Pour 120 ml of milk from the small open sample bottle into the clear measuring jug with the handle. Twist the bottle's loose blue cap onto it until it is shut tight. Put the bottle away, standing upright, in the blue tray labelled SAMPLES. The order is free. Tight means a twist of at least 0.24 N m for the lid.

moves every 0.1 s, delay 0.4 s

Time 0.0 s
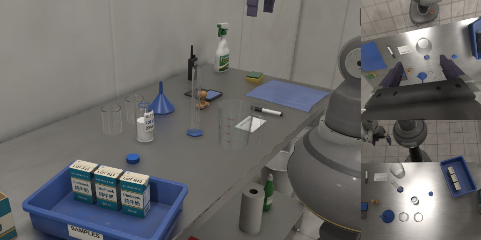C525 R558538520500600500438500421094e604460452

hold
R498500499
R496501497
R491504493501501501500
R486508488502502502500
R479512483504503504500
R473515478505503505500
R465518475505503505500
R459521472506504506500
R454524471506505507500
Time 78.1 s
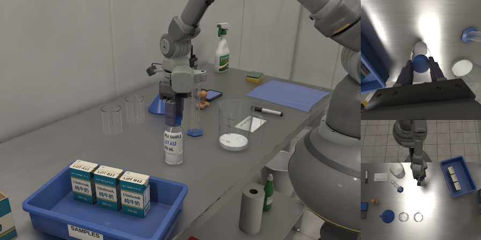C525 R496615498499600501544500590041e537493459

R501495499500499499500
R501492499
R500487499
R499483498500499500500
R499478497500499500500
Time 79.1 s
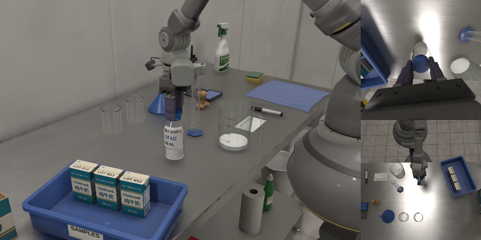C525 R496609497500600500543500590041e539490457

R490466480500490500500
R487466475500489500500
R484467469500489499500
R483470464500489500500e512489486
R483474461500489500500
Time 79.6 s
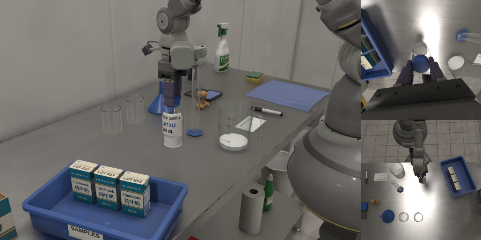C525 R495596493500600500537500593041e545484454

R484478460500488500500
R484483460500488500500
R483487460500488500500
R483492461499488500500
R483494461499487500500
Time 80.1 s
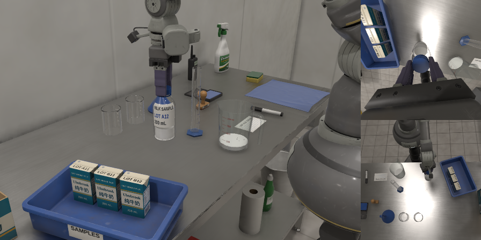C525 R489585481500600500523500597041e550479448

R483496461499487500500
R483497461500486500500
R484498460500486500500
R485499459500486500500
R485498460500486500500
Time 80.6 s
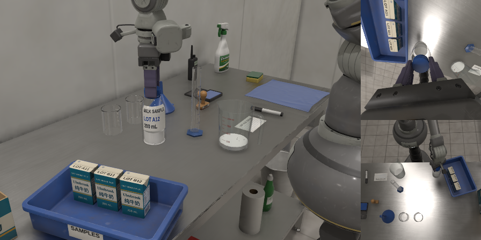C525 R482580466500600500506500600041e551479442

R485497460500486500500
R484497460500486501500
R484498460500487501500
R485499459499487501500
R485499458499487500500
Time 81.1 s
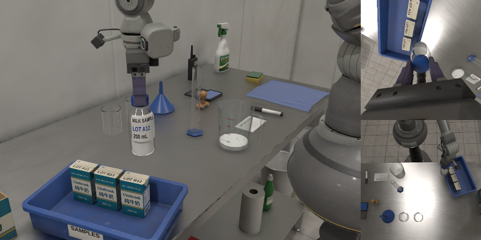C525 R476580452501600500489500599041e549481437

R485502457499486500500
R484505455500486500500
R486510457500487500500
R488514460500488501500
R493517469500490501500
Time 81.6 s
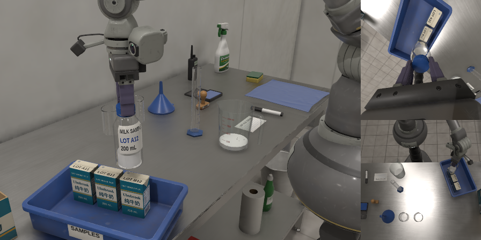C525 R470579436500600500471500596041e546484432

R495518479500492501500
R498521488500494500500
R498524493
R500526496
R500525498499499500500
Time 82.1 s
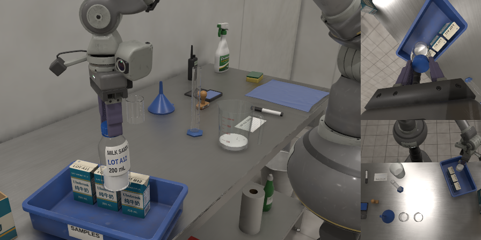C525 R465584419500600500454500589041e542490426

R500519499
R500513500
hold
hold
hold
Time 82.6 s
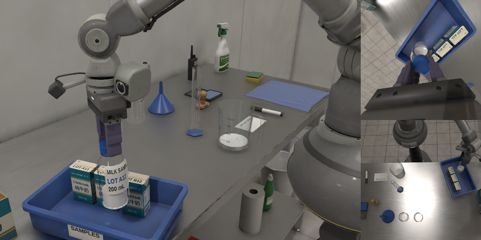C525 R464593416500600500450500587041e539495424

hold
R500501500
R500502500
R500505500
R500507500
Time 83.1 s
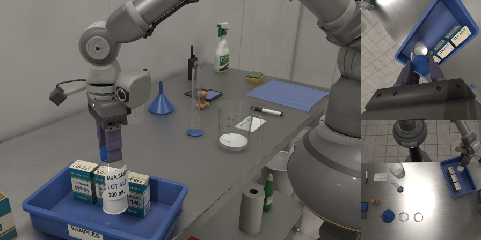C525 R464596416500600499450501587041e538496424

R501510500
R501513500
R501515501
R501517501
R501518501
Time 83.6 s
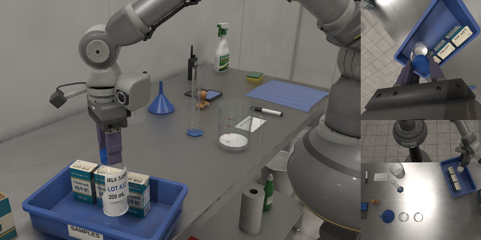C525 R464598416500600500450501587041e537497424

R501519501
R501519500
R501518500
R500517500
R501515500
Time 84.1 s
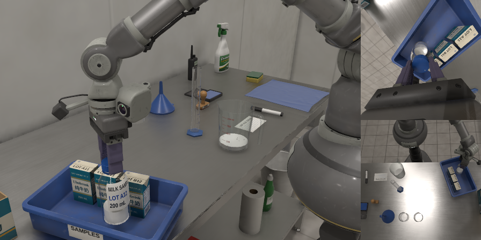C525 R464604417500600500450501587041e535500423

R500513500
R501511500
R501509500
R501506500
hold
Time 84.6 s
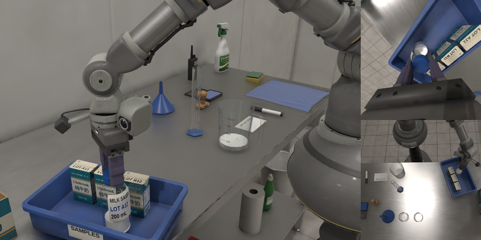C525 R464611417500600500450501587041e533503423

hold
hold
R500503500501499500540
R500503500501499500540
R500503500500500500540
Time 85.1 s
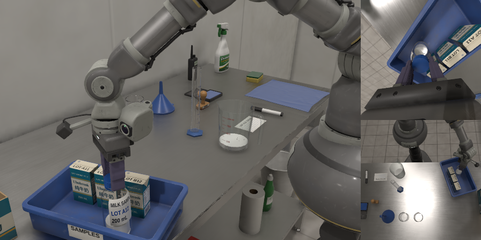C525 R464614417500600499450500587041e532505422

R499503501500500500540
R500499501500500500528
hold
R500499500
hold
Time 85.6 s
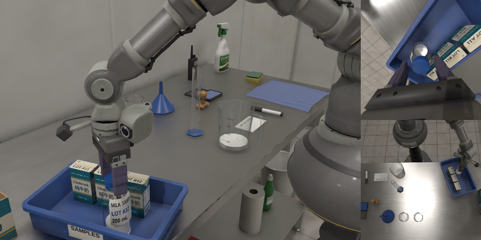C525 R464615417500600500450500586077e532505422

R500498500
R500496500
R500492499
R501487499
R501481499
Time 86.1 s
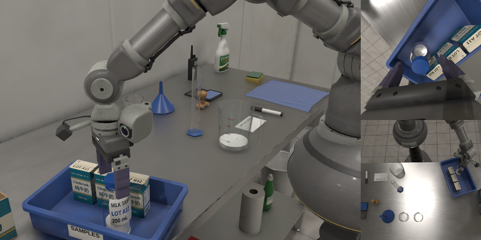C525 R464614417500600500450500586094e532505422

R501475500
R500470500
R499467500
R501466501500499500500
R502466502500498500500
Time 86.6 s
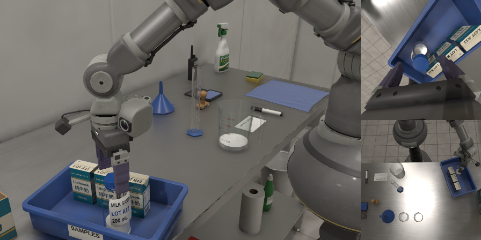C525 R464610417500600500450500586094e533503422

R505467504500497500500
R507467506500497500500
R509467508500496500500
R510467510500496500500
R512468512500496499500
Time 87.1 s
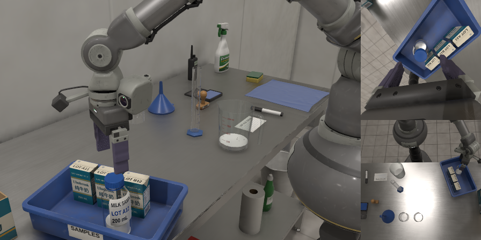C525 R464598417500600500449500586094e537497423

R513470513500497499500
R513474513500497499500
R512478512500497500500
R510482510
R507488507
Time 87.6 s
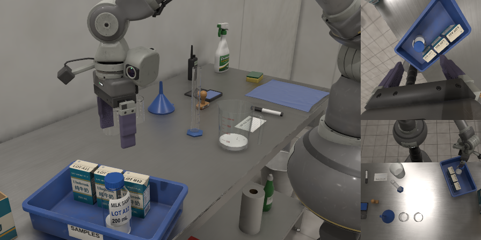C525 R468585420500600500444500583094e543489426

R504492505
hold
hold
hold
R501499500
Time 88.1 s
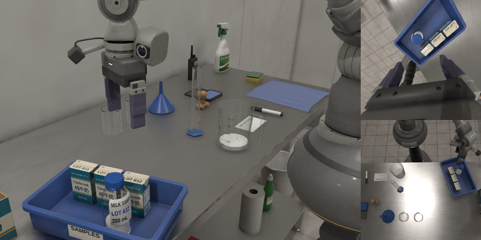C525 R472577424500600500442500581094e548483429

hold
hold
hold
hold
hold
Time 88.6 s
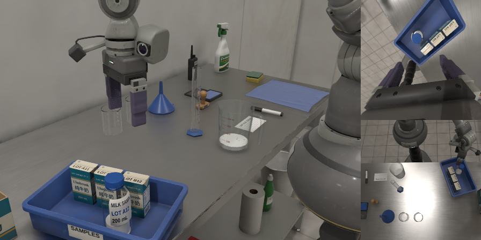C525 R472577425500600500442500581094e549483429

hold
hold
hold
hold
hold
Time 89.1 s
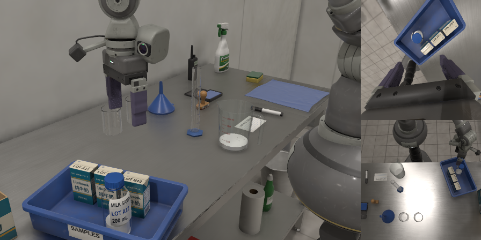C525 R472577425500600500442500581094e549483429

hold
hold
hold
hold
hold
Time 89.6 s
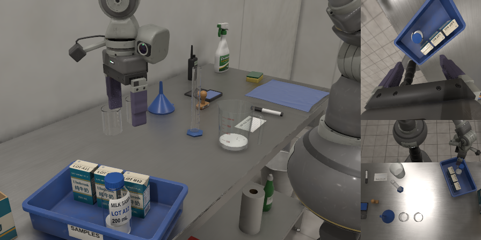C525 R472577425500600500442500581094e549483429

hold
hold
hold
hold
hold
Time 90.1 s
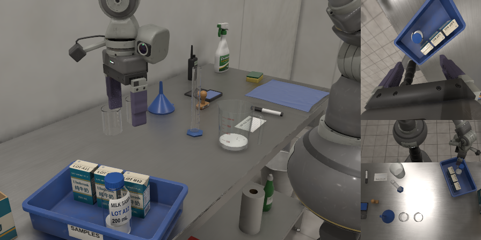C525 R472577425500600500442500581094e549483429

done
